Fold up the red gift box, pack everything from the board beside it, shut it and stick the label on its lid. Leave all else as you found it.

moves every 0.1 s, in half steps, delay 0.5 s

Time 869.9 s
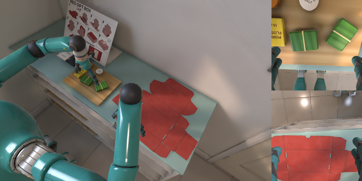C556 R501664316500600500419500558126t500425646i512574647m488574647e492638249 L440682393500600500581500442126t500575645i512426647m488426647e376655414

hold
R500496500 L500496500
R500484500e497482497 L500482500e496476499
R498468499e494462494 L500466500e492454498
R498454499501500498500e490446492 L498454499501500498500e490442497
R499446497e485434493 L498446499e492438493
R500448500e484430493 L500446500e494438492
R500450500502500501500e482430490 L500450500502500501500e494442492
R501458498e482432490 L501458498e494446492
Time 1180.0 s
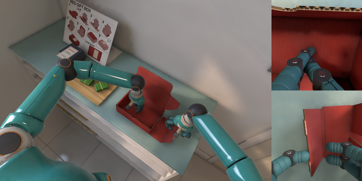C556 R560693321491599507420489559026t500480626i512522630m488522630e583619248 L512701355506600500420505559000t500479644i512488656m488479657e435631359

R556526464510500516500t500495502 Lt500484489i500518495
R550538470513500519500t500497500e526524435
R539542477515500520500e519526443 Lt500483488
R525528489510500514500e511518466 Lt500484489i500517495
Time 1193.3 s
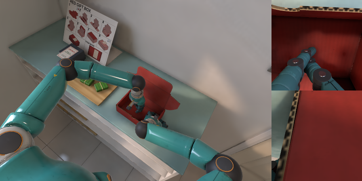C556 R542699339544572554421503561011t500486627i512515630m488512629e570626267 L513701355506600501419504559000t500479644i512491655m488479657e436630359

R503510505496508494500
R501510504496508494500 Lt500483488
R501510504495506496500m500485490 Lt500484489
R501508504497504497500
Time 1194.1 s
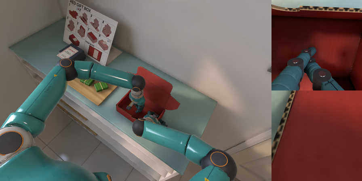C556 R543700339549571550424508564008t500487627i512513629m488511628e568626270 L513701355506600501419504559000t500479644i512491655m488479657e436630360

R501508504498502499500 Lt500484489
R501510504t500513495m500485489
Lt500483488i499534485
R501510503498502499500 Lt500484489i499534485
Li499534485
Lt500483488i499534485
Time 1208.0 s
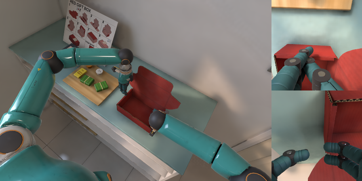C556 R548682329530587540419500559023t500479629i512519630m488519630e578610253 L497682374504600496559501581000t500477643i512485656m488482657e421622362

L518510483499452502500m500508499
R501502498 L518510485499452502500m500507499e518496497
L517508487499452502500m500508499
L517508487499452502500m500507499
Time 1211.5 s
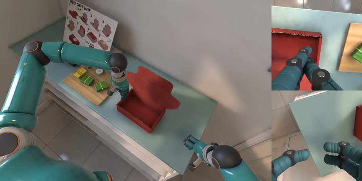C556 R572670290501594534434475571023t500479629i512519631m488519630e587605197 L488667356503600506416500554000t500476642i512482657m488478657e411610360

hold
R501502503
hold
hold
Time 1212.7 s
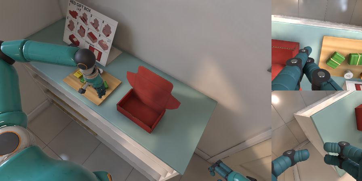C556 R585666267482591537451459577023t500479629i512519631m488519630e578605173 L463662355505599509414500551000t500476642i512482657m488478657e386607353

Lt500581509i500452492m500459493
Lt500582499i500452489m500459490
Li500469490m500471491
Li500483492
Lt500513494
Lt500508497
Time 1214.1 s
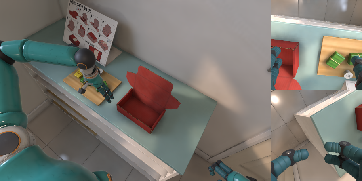C556 R585666267482591537451459577030t500476633i512523634m488523634e578605173 L463662355505599509414500551126t500575646i512426647m488427647e386607353

Rt500497499
hold
B501502499
B502506498
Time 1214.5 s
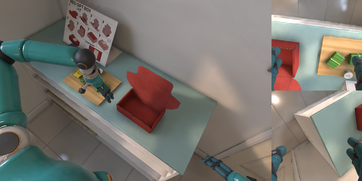C556 R585666267482591537451459577120t500431647i512567648m488567648e578605173 L463662355505599509414500551126t500575645i512426647m488426647e386607353

B503512497
B504518495
B506524493
B508528492
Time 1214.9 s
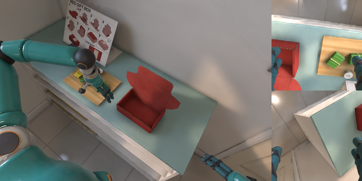C556 R585666267482591537451459577126t500425646i512574647m488574647e578605173 L463662355505599509414500551126t500575645i512426647m488426647e386607353

B509531491
B509533490
B509535490
B509535490
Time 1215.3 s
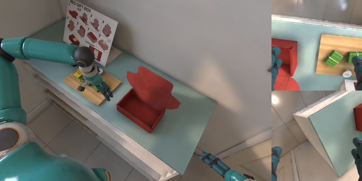C556 R583666269483591537452459577126t500425645i512574647m488574647e575605176 L462662357505599509415499552126t500575645i512426647m488426647e384607358

B509535490
B509534490
B509531490
B508528491
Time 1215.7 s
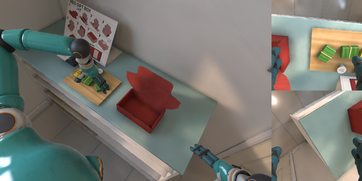C556 R575666277484591538454459579126t500425645i512574647m488574647e564605183 L457662369505599509416499555126t500575645i512426647m488426647e379607370

B506524493
B505519495
L501500498 B504514496
B502509497
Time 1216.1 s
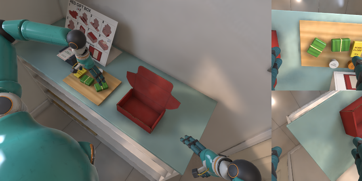C556 R567666285485591538456459580126t500425645i512574647m488574647e553605192 L451662380505599509418500557126t500575645i512426647m488426647e373607385

hold
hold
hold
hold
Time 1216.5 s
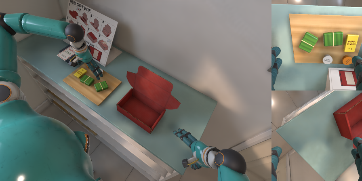C556 R560665292486591538458459581126t500425645i512574647m488574647e545605199 L447662390506599508419500559126t500575645i512426647m488426647e370607395

hold
hold
hold
L504520520503500499500t500498500i500502500m500502500
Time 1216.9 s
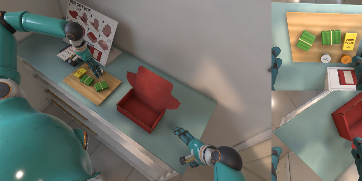C556 R559665293486591539459459581126t500425645i512574647m488574647e543605200 L446662392506599508419500559126t500575645i512426647m488426647e369607397

L507540542503500497500t500490500i500510500m500510500
L509548551503500497500t500488500i500512500m500512500
L510546552506500496500t500489500i500511500m500511500
L511546550506500496500t500492500i500511500m500511500
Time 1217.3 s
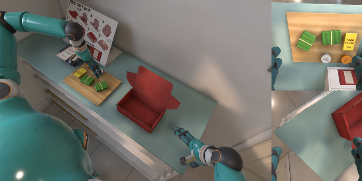C556 R559666293486591539459459581126t500425645i512574647m488574647e543605200 L446662392506599508419500559126t500575645i512426647m488426647e369607397

L510546547506498496500t500494500i500511500m500511500
L510546547506498496500t500495500i500511500m500511500
L512546548506500496500t500494500i500511500m500511500
L512548548t500493500i500511500m500511500
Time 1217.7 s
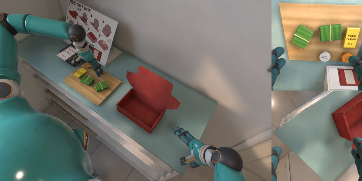C556 R559666293486591539459459581126t500425645i512574647m488574647e543605200 L448669399507599510419500559114t500567646i512435647m488435647e369610398

L513546544503500497500t500492500i500510500m500510500
L508528528503500497500t500491500i500505500m500505500
Lt500491500i500503500m500503500
L500498500503500499500t500491500
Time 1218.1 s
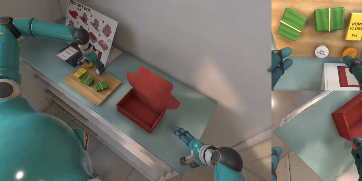C556 R559666293486591539459459581126t500425645i512574647m488574647e543605200 L450679410510598514419500559092t500558646i512448647m488448647e370614399

Lt500496499i500507499m500507499
L500500500i500501500m500501500
L500506500t500494499i500505499m500504499
L500530500t500499500i500498500m500497500
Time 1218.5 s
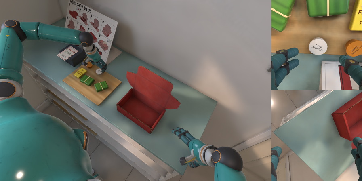C556 R559666293486591539459459581126t500425645i512574647m488574647e543605200 L452688419512598516419500559072t500549646i512459647m488460647e372619400

L502554501e511514504
L502554501
L502536501
L498522499
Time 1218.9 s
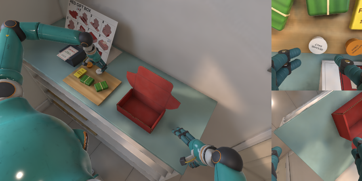C556 R559666293486591539459459581126t500425645i512574647m488574647e543605200 L452688419513598517419500559061t500542645i512463646m488464646e372619400

hold
hold
hold
Lt500496500i500504500m500504500
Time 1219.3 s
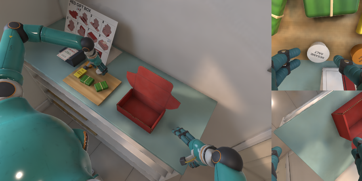C556 R559665293486591539459459581126t500425645i512574647m488574647e543604200 L453696419512598517419500559060t500540645i512462646m488462646e373621401

Lt500488500i500512500m500512500
Lt500488500i500512500m500512500
Lt500499500i500501500m500501500
Lt500491498i500507499m500507499
Lt500496500i500503500m500503500
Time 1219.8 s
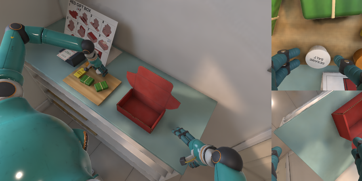C556 R559666293486591539459459581126t500425645i512574647m488574647e543604200 L452699419513598517419500559061t500540645i512462646m488461646e373622401

Lt500490498i500508499m500508499
Lt500481494i500516496m500514496
L500498500t500475490i500520493m500518494
L500484500t500480492i500518494m500515495
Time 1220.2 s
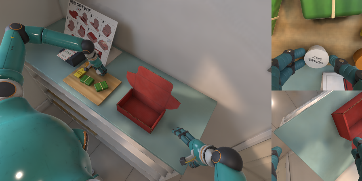C556 R559666293486591539459459581126t500425645i512574647m488574647e543604200 L452699419513598517419500559042t500530646i512471647m488471647e373622401

L502466501t500481493i500518495m500515496
L503444499t500483495i500516496m500513497
L503434499t500484495m500512497
L502452501t500485495i500515496
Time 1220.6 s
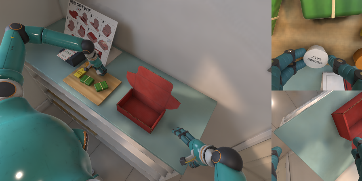C556 R559666293486591539459459581126t500425645i512574647m488574647e543604200 L452699419513598517419500559035t500526645i512473646m488474646e373622401

Lt500486496i500514497m500511498
L500500500i500513497m500510498
Lt500487496
Lt500488497i500512497m500509498
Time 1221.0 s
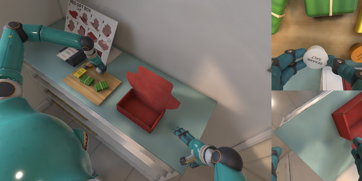C556 R559666293486591539459459581126t500425645i512574647m488574647e543604200 L453692419513598517419500559034t500525644i512473646m488475646e373620401

Lt500489497i500511497m500508498
L509496480m500507498
L527486444t500490497i500510497
L542478417i500510498
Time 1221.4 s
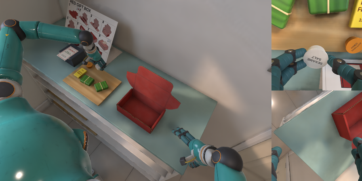C556 R559666293486591539459459581126t500425645i512574647m488574647e543604200 L453686419513598517419500559034t500526645i512474647m488475646e372618400

L544476409m500506499e550492508
L546480410e556492508
L549482413e570496506
L556482417
L565486422
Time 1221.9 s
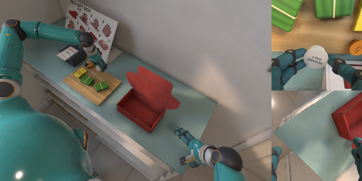C556 R559666293486591539459459581126t500425645i512574647m488574647e543604200 L455685413513598517419500559034t500526645i512474646m488475646e374618401

L575490430
L583494439t500491498i500509498
L587498446e604504479
L590500451e597500473
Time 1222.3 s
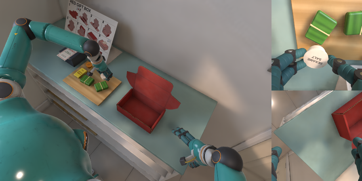C556 R559665293486591539459459581126t500425645i512574647m488574647e543605200 L466680394513598517419500559035t500526645i512473647m488475646e386616402

L591502454e595502466
L593502455t500491498m500505499
L588512455t500492498
L583522458i500508498
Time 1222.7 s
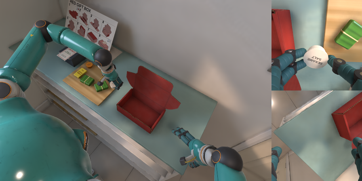C556 R559666293486591538459459582126t500425645i512574647m488574647e543605200 L482678378512598517419500559035t500526645i512473647m488475646e407618401

L563546468
L533574483
L508584496
L500568500e503532499
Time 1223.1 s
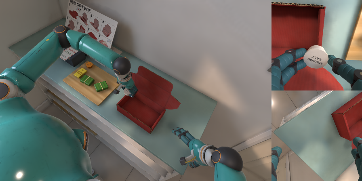C556 R559666293486591538459459582126t500425645i512574647m488574647e543605200 L501678368512598517419500559035t500526645i512473647m488475646e429618394

L498548499
L501532498
L501520498
hold
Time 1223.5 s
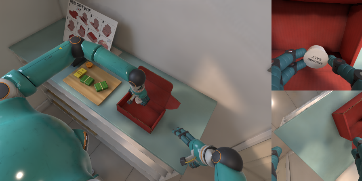C556 R559666293486591539459459581126t500425645i512574647m488574647e543605200 L515688361512598517419500559035t500526645i512473647m488475646e442625386

hold
L499500502
hold
Lt500496499i500504499m500502499
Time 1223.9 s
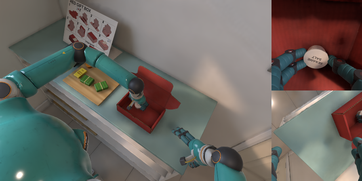C556 R559666293486591539459459581126t500425645i512574647m488574647e543605200 L515700361512598517419500559035t500526645i512473647m488475646e443631385

Lt500501500i500501500m500501500
Lt500502500i500498500m500499500
Lt500502500i500497500m500497500
Lt500503500i500496500m500496500
Lt500506500i500494500m500493500
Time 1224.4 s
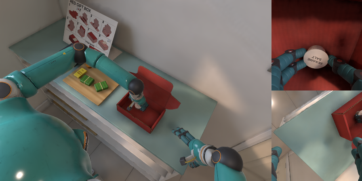C556 R559666293486591539459459581126t500425645i512574647m488574647e543605200 L515701361513598517419500559035t500526645i512473647m488475646e443631385

hold
hold
hold
hold
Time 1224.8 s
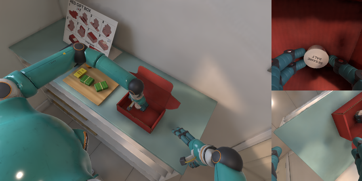C556 R559666293486591539459459581126t500425645i512574647m488574647e543605200 L515701361513598517419500559040t500529645i512471647m488473646e442631385

L500488500
L500466500
L500442500
L500420500
L483420507
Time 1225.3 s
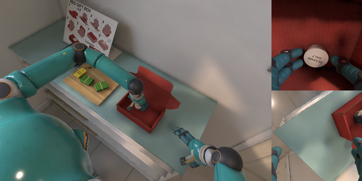C556 R559666293486591539459459581126t500425645i512574647m488574647e543605200 L515701361513598517419500559051t500534645i512466647m488467646e442631385

L456434524e457456528
L431458538
L416480546
L409494548
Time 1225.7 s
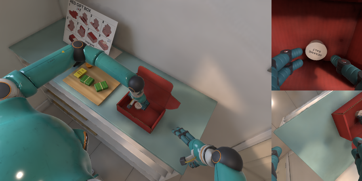C556 R559666293486591539459459581126t500425645i512574647m488574647e543605200 L515694361513598517419500559051t500535645i512466647m488467646e442628386

L409496546
L409496546
L409498548e400488524
L411502553e396484516
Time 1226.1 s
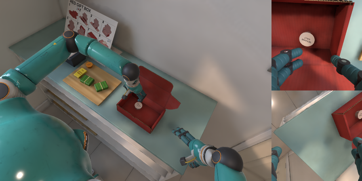C556 R559666293486591539459459581126t500425645i512574647m488574647e543605200 L506680366513598517419500559051t500535645i512466647m488467646e433619391

L413504560
L418506566
L424510572
L430512578
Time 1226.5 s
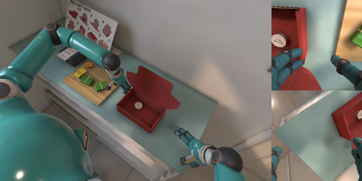C556 R559666293486591539459459581126t500425645i512574647m488574647e543605200 L489679374513598517419501559051t500535645i512466647m488467646e412618400

L436514580
L438516581
L439518583
L439516583
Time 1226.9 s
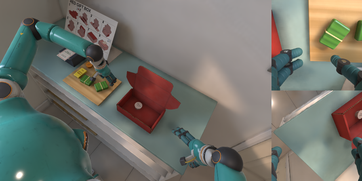C556 R559666293486591539459459581126t500425645i512574647m488574647e543605200 L467679389513598517419501559051t500535645i512466647m488467646e389616402

L439514583
L442514582e463492486
L442518582e473492487
L456514563
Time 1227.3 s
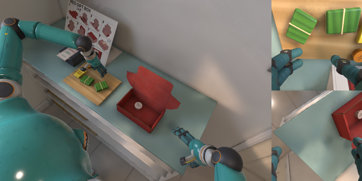C556 R559666293486591539459459581126t500425645i512574647m488574647e543605200 L453682406513598517419500559051t500535645i512466647m488467646e371616400

L477506530
hold
hold
hold
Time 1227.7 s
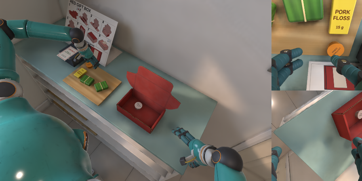C556 R559666293486591539459459581126t500425645i512574647m488574647e543605200 L440686424513598517419500559051t500535645i512466647m488467646e361615396

hold
hold
L502502501
hold
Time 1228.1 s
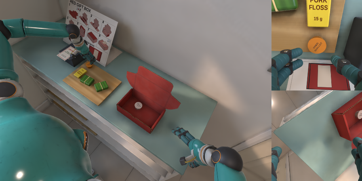C556 R559665293486591539459459581126t500425645i512574647m488574647e543605200 L434688432513598517419500559051t500535645i512466647m488467646e359615395

hold
hold
L501530498t500506500i500495500m500494500
L501556496
L501556498
